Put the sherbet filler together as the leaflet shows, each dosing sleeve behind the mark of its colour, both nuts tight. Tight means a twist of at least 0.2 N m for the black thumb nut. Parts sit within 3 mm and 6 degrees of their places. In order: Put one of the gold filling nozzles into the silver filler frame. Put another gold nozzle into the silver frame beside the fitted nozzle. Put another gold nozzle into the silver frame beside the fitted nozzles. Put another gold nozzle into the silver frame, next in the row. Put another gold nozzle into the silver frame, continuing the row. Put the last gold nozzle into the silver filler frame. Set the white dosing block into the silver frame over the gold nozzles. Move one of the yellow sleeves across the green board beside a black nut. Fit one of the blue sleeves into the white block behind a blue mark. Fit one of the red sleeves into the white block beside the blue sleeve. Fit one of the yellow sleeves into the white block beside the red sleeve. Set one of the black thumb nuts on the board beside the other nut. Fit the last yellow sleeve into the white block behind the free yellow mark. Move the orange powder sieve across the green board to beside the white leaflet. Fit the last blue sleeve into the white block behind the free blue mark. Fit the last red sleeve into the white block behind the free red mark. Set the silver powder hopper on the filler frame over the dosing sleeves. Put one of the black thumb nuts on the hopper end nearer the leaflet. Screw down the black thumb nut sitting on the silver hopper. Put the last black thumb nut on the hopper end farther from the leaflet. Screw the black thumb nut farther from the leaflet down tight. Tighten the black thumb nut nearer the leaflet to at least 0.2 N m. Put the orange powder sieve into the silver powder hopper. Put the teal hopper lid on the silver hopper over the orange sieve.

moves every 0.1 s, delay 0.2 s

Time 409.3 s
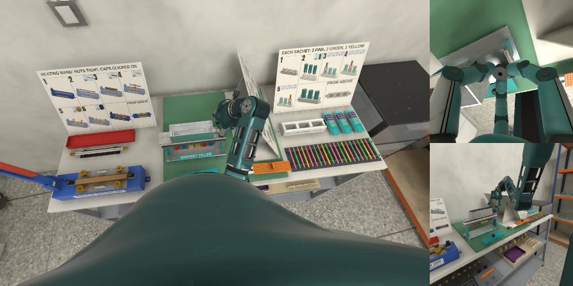C561 R510666356485599509560516422017t500481651i515509650m487507650e511640281 E493562

R501499500500482499500t500499500
R501500501500460500500
R502500501500449501500
R501499502500451501500i499499500
R500499502500469500500t500511495i487493494m513493493
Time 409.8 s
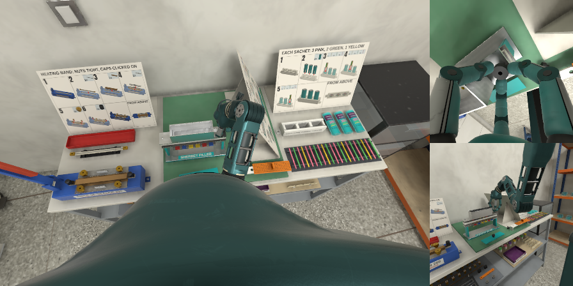C561 R510666356486599509559515421022t500478651i517510651m486508651e511640281 E493562

R499500501500491500500t500521489i475486484m524486483
R499501499500519500500t500524487i472484480m528484479
R499500499500540500500t500524487i472484479m529483478
R498500499500550500500t500525486i472484479m529483477
R498500499500549500500t500520490i478487485m523487484
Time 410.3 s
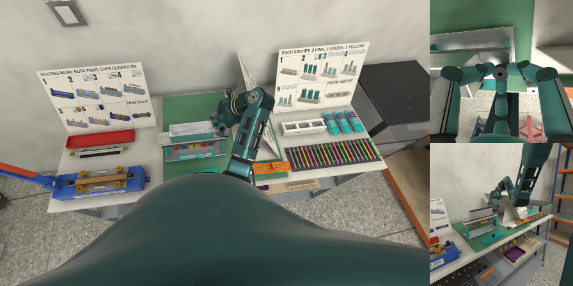C561 R510666356483599502587516453018t500480651i515509650m487507650e515637287 E493562

R499499500501532500500t500507497i492495496m508495496
R500499500501511500500t500499500i501500500m499500500
R501499501500483500500
R501500501500460500500
R501500502500449500500
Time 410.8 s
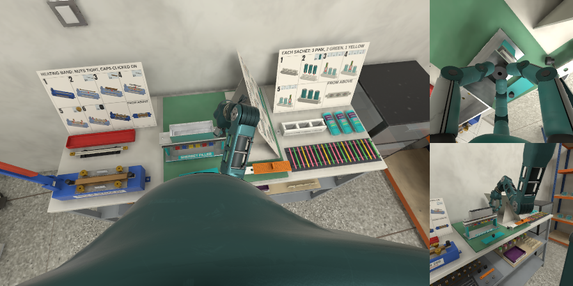C561 R510666356488599512536516408018t500480651i515508650m487507650e509642276 E493562

R500499502500451501500t500502500i498499500m502499500
R499499501500468501500t500513495i485491493m515491492
R499500500500491500500t500523488i473484482m527485481
R499500499500519500500t500525485i469482477m530483476
R498500499499540500500t500525485
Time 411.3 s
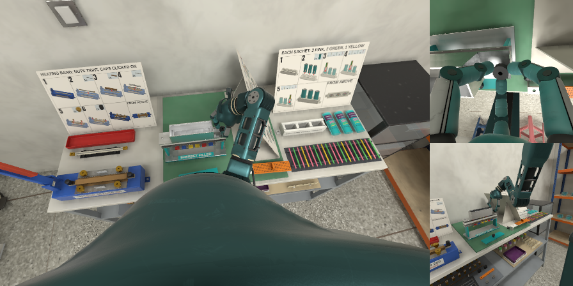C561 R510665356483598502588516455020t500479651i516509650m487508650e515636289 E493562

R498500499500551500500i472484479
R498500499501549500500t500519490i478487485m522487484
R499500500501533500500t500507497i492495496m508495496
R499500500500511500500t500499500i501500500m499500500
R500500501500483500500
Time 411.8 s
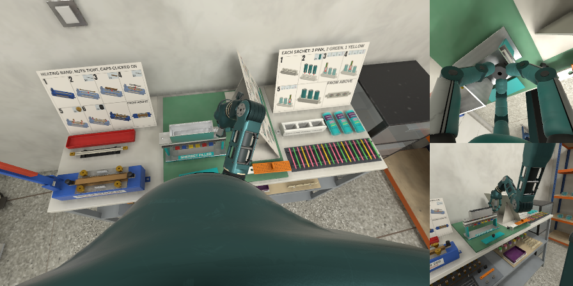C561 R510666356487599511547516413017t500480651i514508650m488507650e510642278 E493562

R501500501500461500500
R501500502500450501500
R500500502500451501500t500502500i498499500m502499500
R500500501500468501500t500513494i485491492m515491491
R499500500500491500500t500523488i473484482m527485481
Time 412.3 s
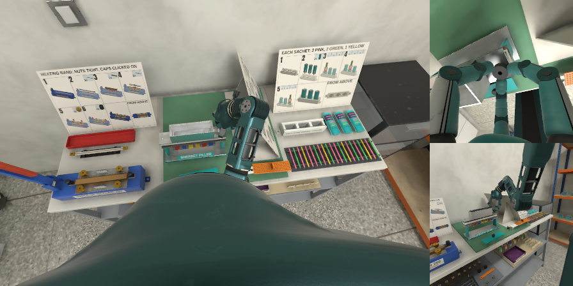C561 R510666356485599506573516433021t500478651i516509650m486508650e513639284 E493562

R498500499500519500500t500526485i469482477m530483476
R498500499500540500500i471483478
R498500499500551500500m528484477
R498500499500549500500t500519490i478487485m522487484
R498500500501533500500t500507497i492495496m508495496
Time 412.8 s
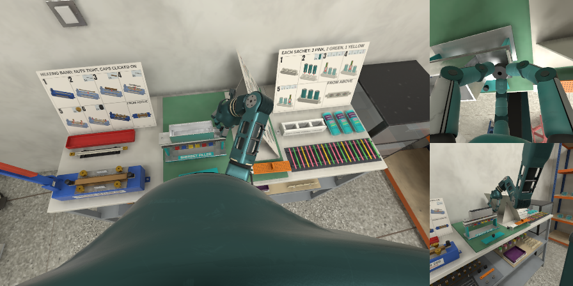C561 R510666356484599506574516434016t500480651i514508650m488507649e513639284 E493562

R499500501501511500500t500499500i501500500m499500500
R500500501500483500500
R501500502500461500500
R501500502500450500500
R500499502500451500500t500502500i498499500m501499500
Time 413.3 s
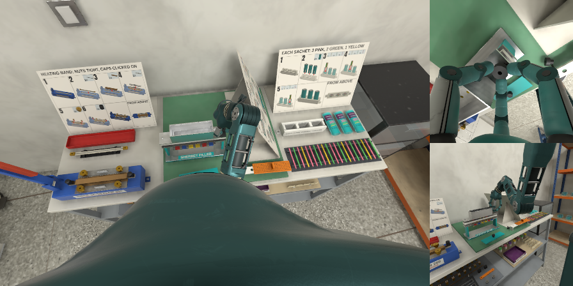C561 R510665356487599511545516412021t500478651i516509650m487507650e510642278 E493562

R500499501500468501500t500513495i485491493m515491492
R499500500500491501500t500523488i473484481m526485481
R499501499500519500500t500525485i469482476m530483476
R498500499500540500500i471483478
R498500499500550500500m528484478
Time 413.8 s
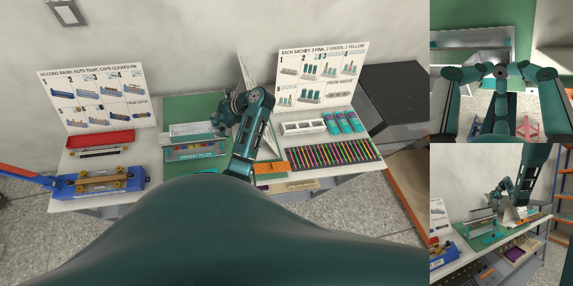C561 R510665356483598502588516455018t500480651i515509650m488507650e515636289 E493562

R498500499500549500500t500519490i478487485m522487484
R499500500501533500500t500507497i492495496m508495496
R500500500501511500500t500499500i501500500m499500500
R501500501500483500500
R501500502500461500500
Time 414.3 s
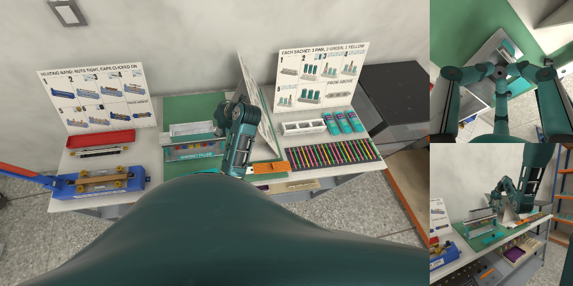C561 R510666356488599512538516409017t500479651i514508650m489507649e509642276 E493562

R501500502500450500500
R500500502500451500500t500502500i498499500m501499500
R499500501500468501500t500513495i485491493m515492492
R499501500500491501500t500523488i473485482m526485481
R499501499499519500500t500525486i469482477m530483476
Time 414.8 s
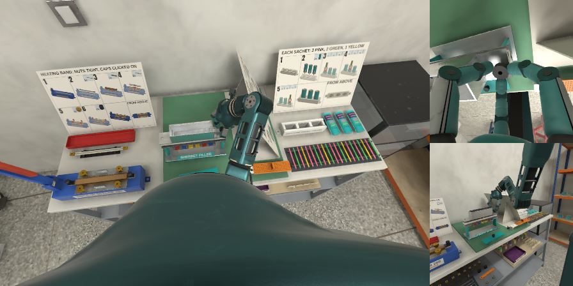C561 R510665356484599504583516446021t500478651i516509650m487508650e514637287 E493562

R498501499499540499500i471483478m529484477
R498501499500550500500
R498501499501549500500i472484479m528484478
R499501500501532500500t500525486
R499501501501514500500
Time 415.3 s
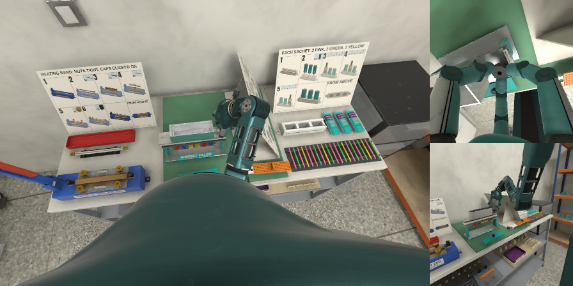C561 R510666356486599508561515422016t500479651i514508649m489506649e512640281 E493562

R500501501
Rt500522487i475486482m525486481
Rt500518491i479488487m520488486
Rt500506497i492496496m507496496
R500500501500497500500t500499500i500500501m500500501
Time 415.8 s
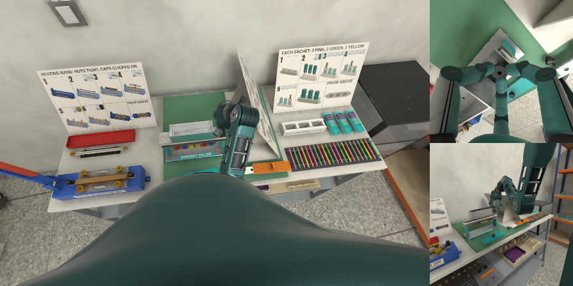C561 R510666356488598513536516408016t500479651i514508650m489506649e508642276 E493562

R500500501499480500500i501500500m499500500
R501501502499461500500
R501501503500449500500i499499499
R500500503500450501500t500502500i498499500m502499500
R499500502500468501500t500513495i484491492m515491492
R498500501500491501500t500523488i472484481m527485481
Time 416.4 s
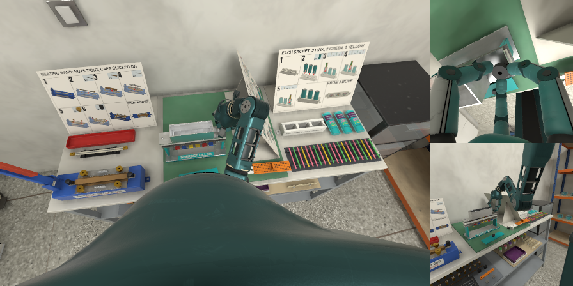C561 R510666356485599506572515433021t500477651i516509650m487508650e513639284 E493562

R498501499500519500500t500525485i469482476m531482475
R497501499500540500500t500524486i470483477m530483476
R497500499500550500500
R497500499500549500500t500519490i477487485m523487484
R498500500501533500500t500507497i492495496m508495496
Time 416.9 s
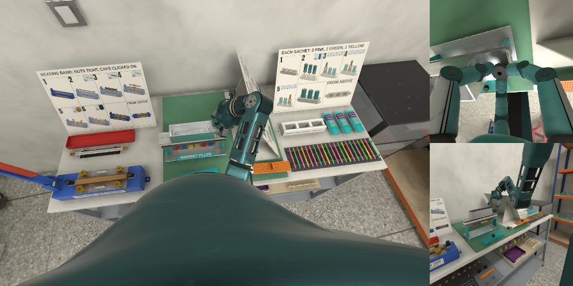C561 R510666356484599506573516434016t500480651i514508650m489506650e513639284 E493562

R499500501501512500500t500499500i501500500m499500500
R500500501500483500500
R500500502500461500500
R500500503500450500500
R500500503500451501500t500502500i498499500
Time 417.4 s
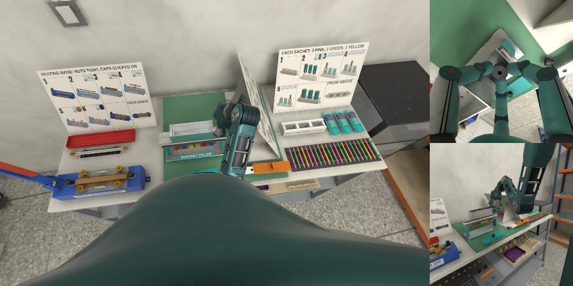C561 R510666356487599511545516412020t500477651i516509650m488507650e510642278 E493562

R499500502500468501500t500513495i484491492m515491492
R499500501500491501500t500523488i472484481m527485480
R498501500500519500500t500525486i469482477m530483476
R498501499500540499500
R498500499500550499500
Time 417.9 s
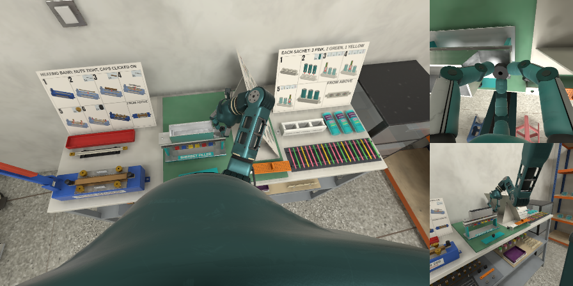C561 R510666356483598502588516455018t500480651i515509650m488507650e515636289 E493562

R498500500500550500500t500519490i477487485m522487484
R499500501501533500500t500507497i492495496m508496496
R500500501501511500500t500499500i501500500m499500500
R501500501500483500500
R501500502500461500500
